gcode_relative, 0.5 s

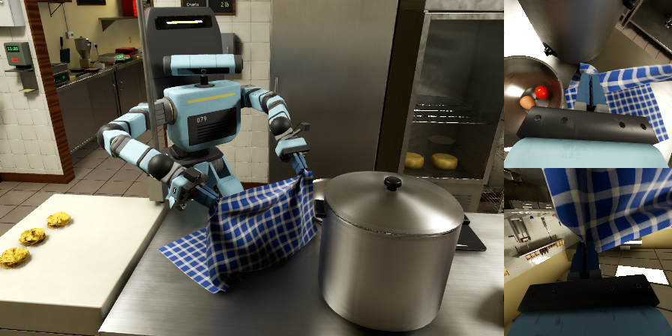R 904 -524 288, 87 35 -35, -37 93 0, 2. L 885 -162 270, 79 -20 -57, -24 -97 1, 3. Camera 1634 -985 757, -71 58 -40, 64 77 0

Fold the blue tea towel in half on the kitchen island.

T1 G91 G1 X-43.8 Y-2.4 Z-36.8 A-21.6 B4.6 C13.1 S0.0
T2 G91 G1 X-39.2 Y-3.0 Z-33.9 A2.0 B7.5 C3.2 S4.1
